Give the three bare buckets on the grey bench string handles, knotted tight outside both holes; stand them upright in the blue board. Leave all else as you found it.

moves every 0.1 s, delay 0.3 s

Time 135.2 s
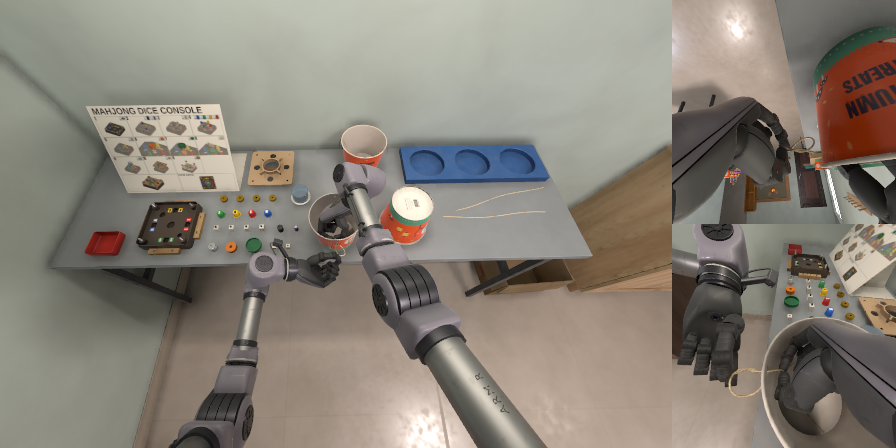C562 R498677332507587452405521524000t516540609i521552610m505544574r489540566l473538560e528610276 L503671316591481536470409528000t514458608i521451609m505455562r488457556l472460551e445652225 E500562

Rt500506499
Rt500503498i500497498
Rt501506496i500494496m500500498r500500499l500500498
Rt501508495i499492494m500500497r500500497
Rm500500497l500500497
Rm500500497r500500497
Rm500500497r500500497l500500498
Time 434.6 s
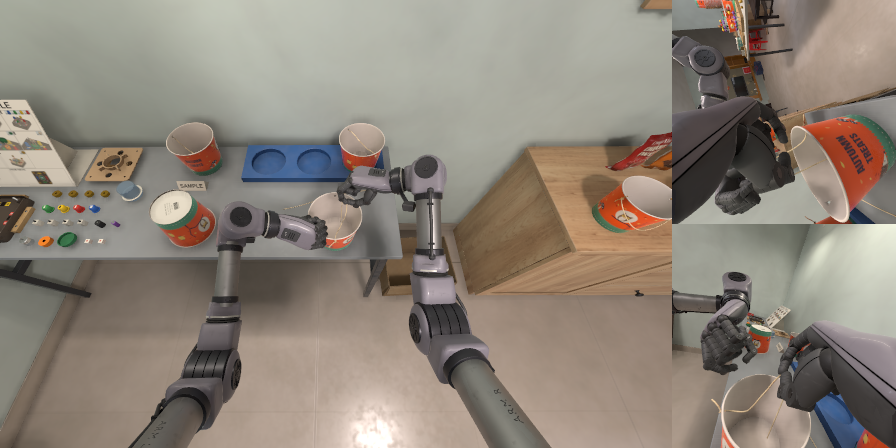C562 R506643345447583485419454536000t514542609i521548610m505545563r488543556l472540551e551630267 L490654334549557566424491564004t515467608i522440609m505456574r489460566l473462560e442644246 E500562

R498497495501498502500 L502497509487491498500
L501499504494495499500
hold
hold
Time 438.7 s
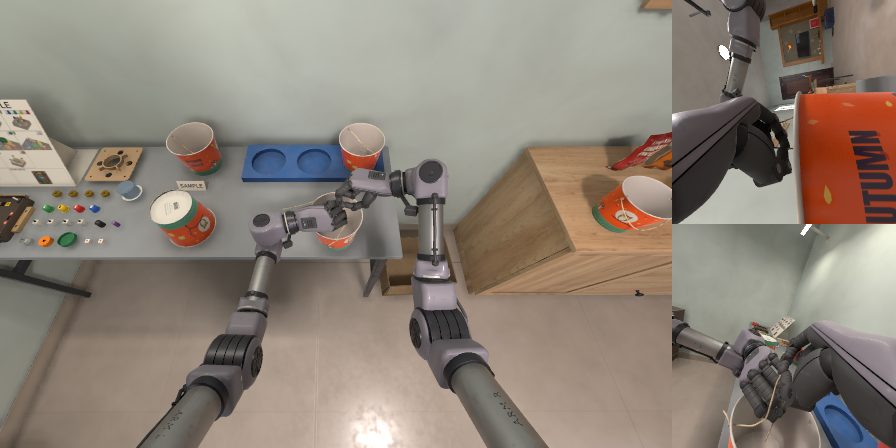C562 R504640340443581484420449531000t514542609i521548610m505545563r488543556l472540551e551632265 L504658348562531572423539549000t515458609i521450610m505456573r489460564l473462558e452641251 E500562

Lm500500497r500500497l500500498
Lm500500497l500500498
Lm500500497r500499497l500499498
Lm500500497l500499498
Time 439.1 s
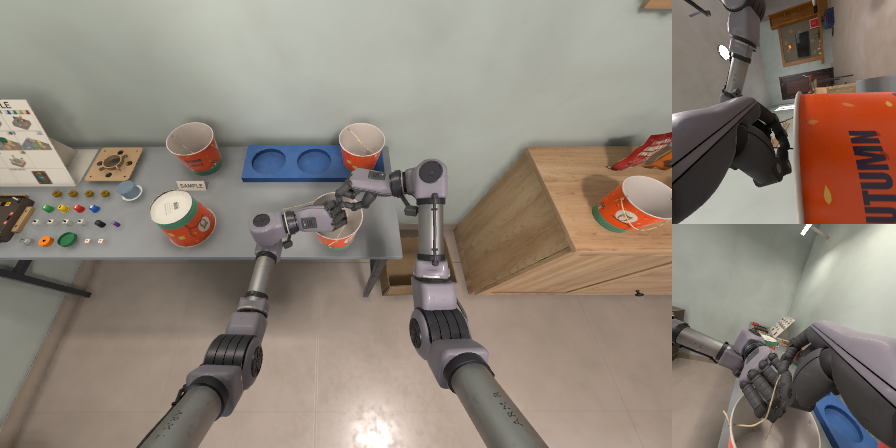C562 R504640340443581484420449531000t514542609i521548610m505545563r488543556l472540551e551632265 L504658348562531572423539549000t515458609i521451610m505456569r489460561l473462556e452641251 E500562

Lm500500497r500499498l500499498
Lm500499498r500499499l500499498
Lr500499499
Lm500499499r500499499l500499499
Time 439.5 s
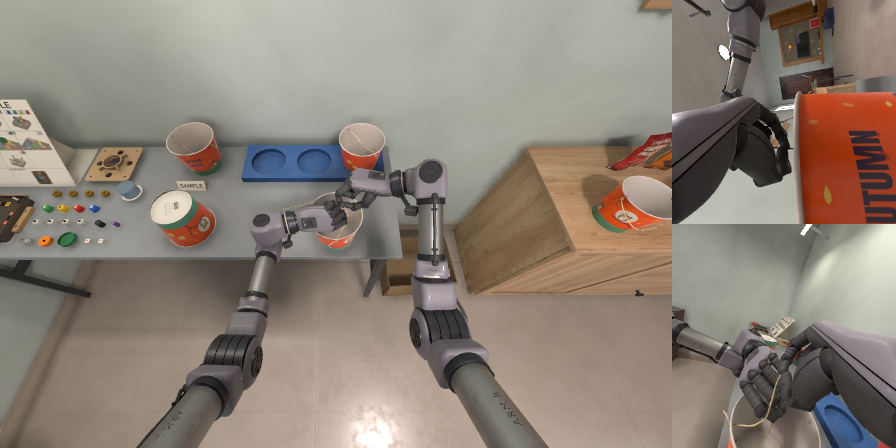C562 R504640340443581484420449531000t514542609i521548610m505545563r488543556l472540551e551632265 L504658348562531572423539549000t515458609i521451610m505456565r488459557l473461553e452641251 E500562

Lr500499499
hold
Rt503507496i500494495m500500501r500500501l500500501
Rt502501498i500500498m500499504r500499504l500499503
Rt502494499i501508499m500499506r500500507l501498507
Rt502491500i501511500m500498508r500498509l500499506
Rt502489502i501512501m500499508l500499505
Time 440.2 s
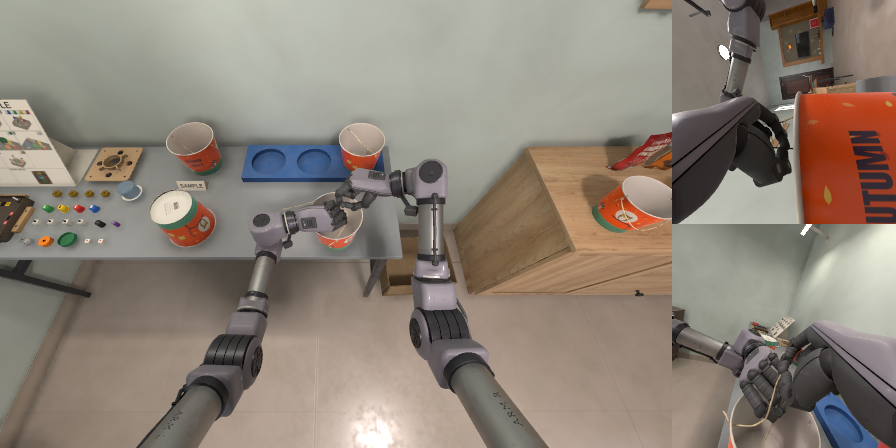C562 R504640340443581484420449531000t514542608i521549609m505545563r488543556l472540551e551632265 L504658348562531572423539549000t515458609i521451610m505455562r488457556l472460551e452641251 E500562

Rt501494501m500500506l500500503
Ri500502501l500499502
Rt499500500
hold
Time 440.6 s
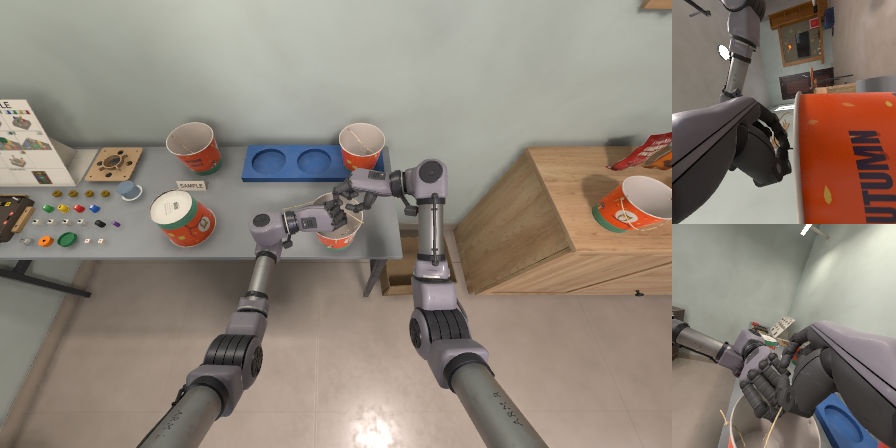C562 R504640340443581484420449531004t516532609i522561609m505543573r489540566l473538559e551632265 L504658348562531572423539549000t515458609i521451610m505455562r488457556l472460551e452641251 E500562

Rt500501500
hold
hold
R501499500
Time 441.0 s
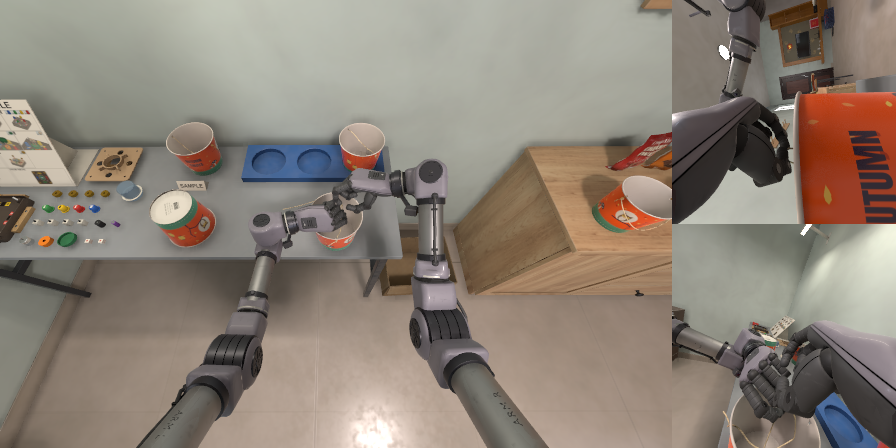C562 R504640340443581484420449531005t515532609i522561610m505543574r489540566l473537560e551632265 L504658348562531572423539549000t515458609i521451610m505455562r488457556l472460551e452641251 E500562

R502496501
R506493502500500499500 L499499500499500501500
R513491505500500498500 L498496500497500503500
R520492509499500496500 L497490500492500506500
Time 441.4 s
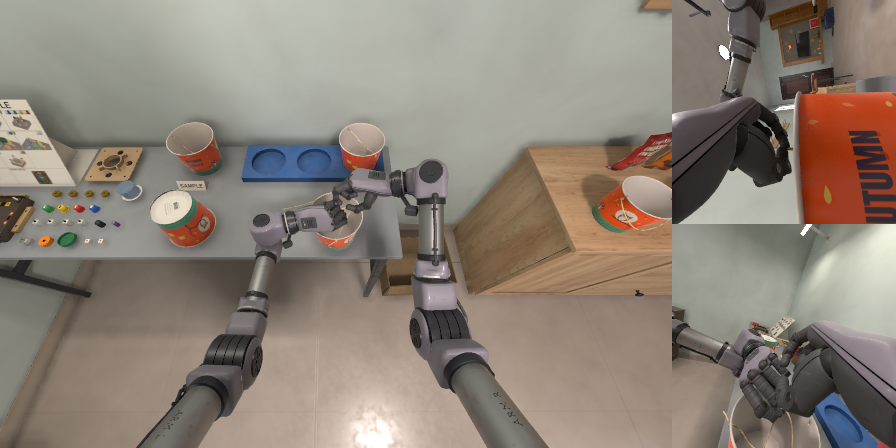C562 R505640340443581484420449531004t516533608i522561610m505543574r489540566l473537560e551632265 L504658348562531572423539549000t515458609i521451610m505455562r488457556l472460551e452641251 E500562

R526496513499500493500 L496483500487501510500
R528501515500500490500 L495478499484502513500
R526506514501499488500 L495476495484502514500
R519513508502497487500t499496500i500503500 L499477488486502514500
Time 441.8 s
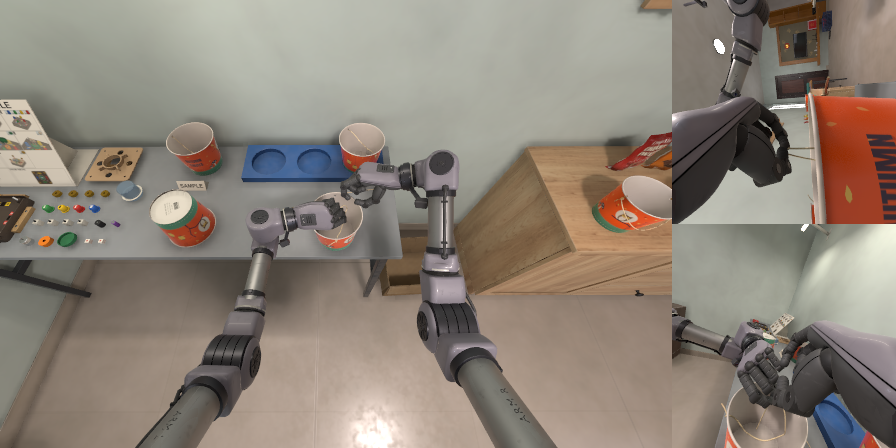C562 R513637344448584483417455532004t516533608i522561610m505543574r489540566l473537560e556628269 L503654348559544568419538545000t515458609i521451610m505455562r488457556l472460551e450641251 E500562

R509520501505495486500t500494500i501505500 L504478479491502513500
R501526495507492483500t500495500 L509480472494502510500
R497531489509489480500 L512485470497502506500
R497532486509485479500 L512490476499502503500
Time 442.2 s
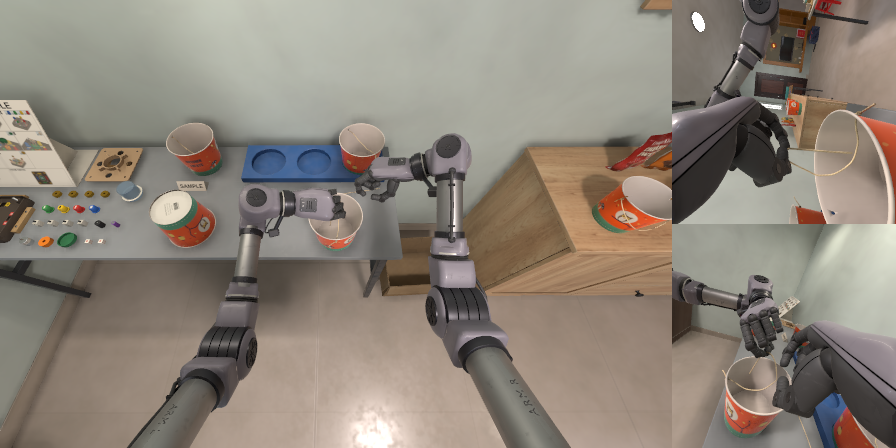C562 R521641348462591484410467528006t515531608i522562610m505543574r489540566l473537560e558624273 L502646344550565557414531541000t515458609i521451610m505455562r488457556l472460551e449639254 E500562

R498531483509482477500 L509495485
R499525483508483478500 L505498493
R499516487505487484500
R500509491503492490500
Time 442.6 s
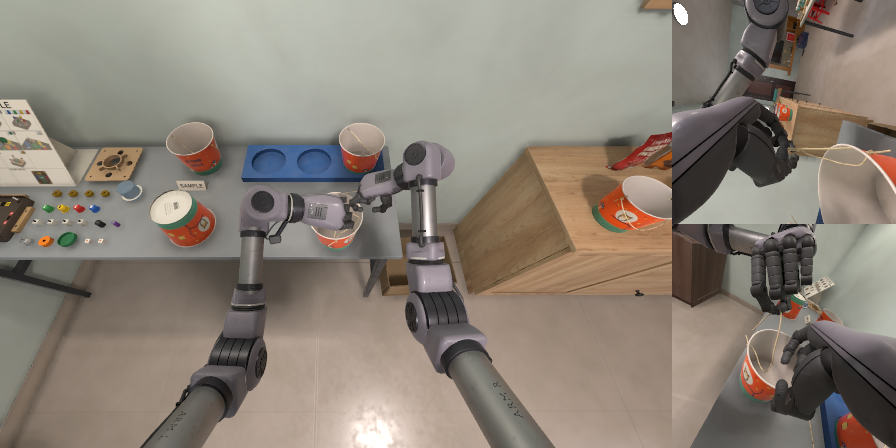C562 R522654344491599493401492508012t516527608i523566610m505543574r489540566l473537560e548625272 L506641333545571553412525541000t515458609i521451610m505455562r488457556l472460551e454641251 E500562

R501503497501496495500
hold
hold
hold
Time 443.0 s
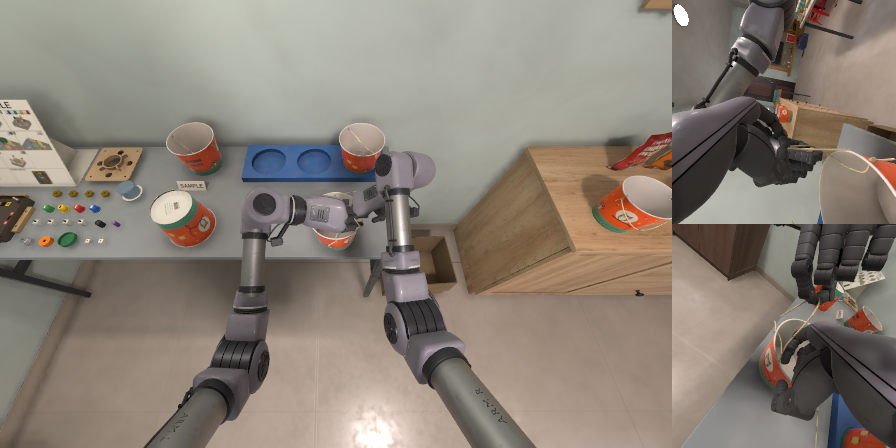C562 R523660339513599501401513491012t516527608i523566610m505543575r489540566l473537560e537627267 L507640332546571553413525542000t515458609i521451610m505455562r488457556l472460551e455642249 E500562

B500500501
B501500510
B502500526
B503500544
